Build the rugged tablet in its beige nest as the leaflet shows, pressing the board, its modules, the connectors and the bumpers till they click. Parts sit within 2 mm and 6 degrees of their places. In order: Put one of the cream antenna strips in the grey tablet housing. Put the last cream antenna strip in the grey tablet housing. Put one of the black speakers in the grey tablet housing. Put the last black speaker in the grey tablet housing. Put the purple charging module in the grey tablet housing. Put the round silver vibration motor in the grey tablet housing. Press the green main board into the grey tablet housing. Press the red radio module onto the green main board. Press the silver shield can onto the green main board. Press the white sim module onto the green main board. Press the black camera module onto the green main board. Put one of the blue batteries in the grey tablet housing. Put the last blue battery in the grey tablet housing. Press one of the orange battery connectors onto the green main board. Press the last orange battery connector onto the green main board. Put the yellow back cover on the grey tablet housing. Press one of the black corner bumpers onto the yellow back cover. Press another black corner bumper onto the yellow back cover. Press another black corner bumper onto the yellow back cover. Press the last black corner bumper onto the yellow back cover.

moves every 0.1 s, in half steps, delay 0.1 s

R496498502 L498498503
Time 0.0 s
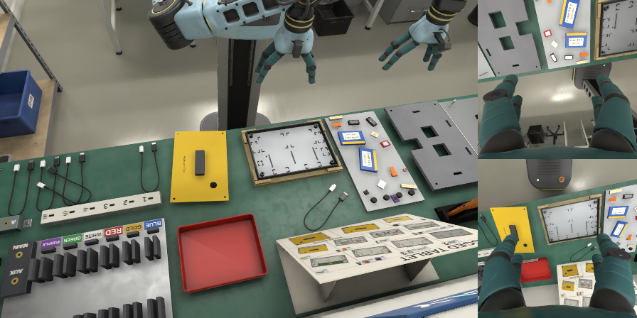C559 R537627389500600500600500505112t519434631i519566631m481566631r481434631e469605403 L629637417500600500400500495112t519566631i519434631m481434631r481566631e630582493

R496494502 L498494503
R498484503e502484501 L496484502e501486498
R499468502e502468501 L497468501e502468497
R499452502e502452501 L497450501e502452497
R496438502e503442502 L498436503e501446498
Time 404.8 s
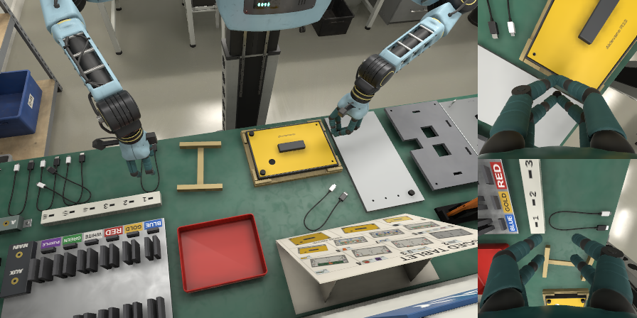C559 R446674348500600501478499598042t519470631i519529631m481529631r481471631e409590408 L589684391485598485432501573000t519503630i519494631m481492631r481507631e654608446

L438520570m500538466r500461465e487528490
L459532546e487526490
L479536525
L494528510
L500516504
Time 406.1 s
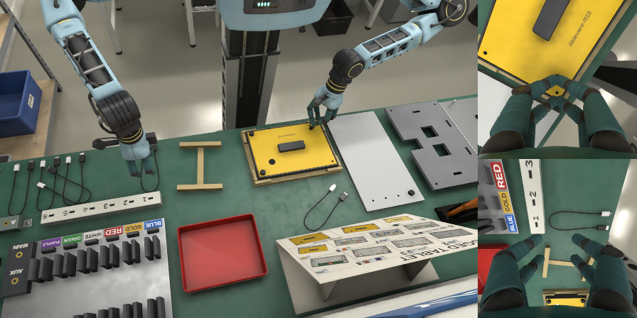C559 R446674348500600501478499598042t519470631i519529631m481529631r481471631e409590408 L577690404485598486432500573000t519503630i519494631m481495630r481504630e651615445

L500466500504464498500t500481488i500531478m500528481r500472480
L498470499505448496500t500496496i500511492m500510494r500491494
L499478497507436495500t500509501i500494500m500493501r500508501
L500484493507432495500
L500490488506430497500t500510501i500490501m500490501r500510501
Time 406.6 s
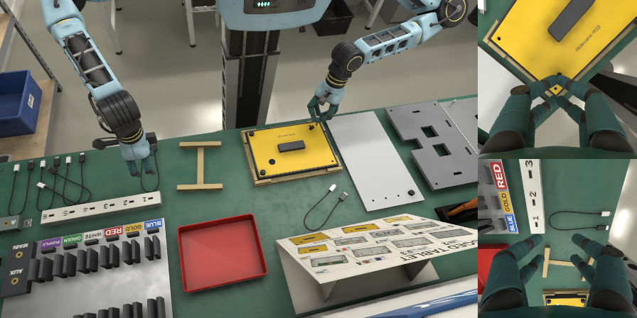C559 R446674348500600501478499598042t519470631i519529631m481529631r481471631e409590408 L577685404491598485415500552000t519506630i519494630m481494630r481506630e650616444

L500494488508430498500
L501498487508432498500t500507500i500492500m500492500r500507500
L502500485508432498500t500505500i500494500m500494500r500506500
L500500484507432500500
L499502486507430500500
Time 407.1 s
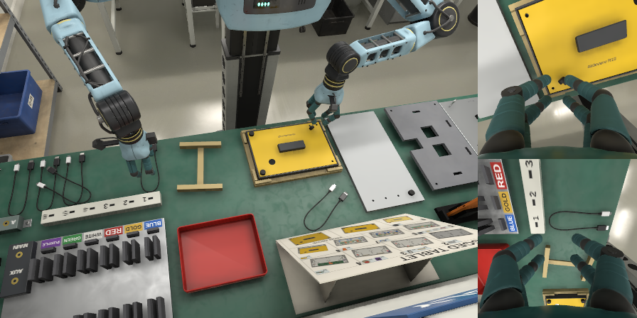C559 R446674348500600501478499598042t519470631i519529631m481529631r481471631e409590408 L577684401499599489400500504020t519518631i519482631m481482631r481518631e646621440

L500506488508430502500
L502512489508432502500
L501520494507438504500
L502528497505446503500
L502522501503464502500
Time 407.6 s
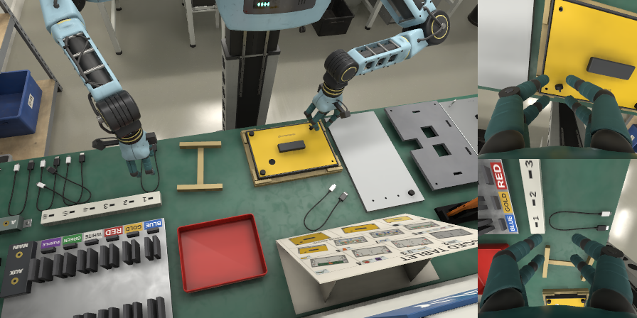C559 R446674348500600501478499598042t519470631i519529631m481529631r481471631e409590408 L577686398502600495410500455024t519520631i519480631m481480631r481520631e642626438

hold
L501504503
hold
hold
hold
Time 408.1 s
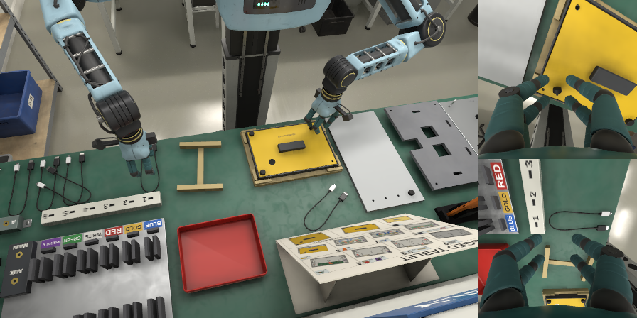C559 R446674348500600501478499598042t519470631i519529631m481529631r481471631e409590408 L577688398502600497419500442024t519520631i519480631m481480631r481520631e641628439

L501508503500498500500
L501516503
L502524501
L502528501
L502528501
L501524503
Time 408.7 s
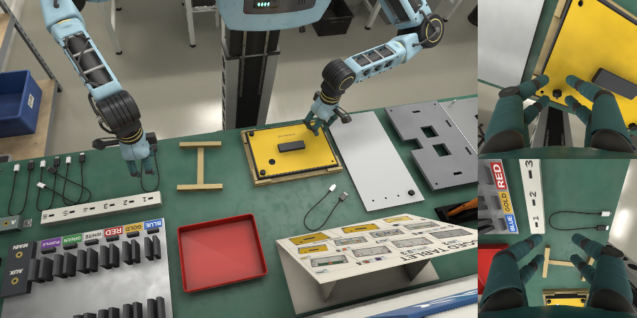C559 R446674348500600501478499598042t519470631i519529631m481529631r481471631e409590408 L577692398502600498419500441024t519520631i519480631m481480631r481520631e641629439

L501518503
L501512503
L501508503
hold
hold
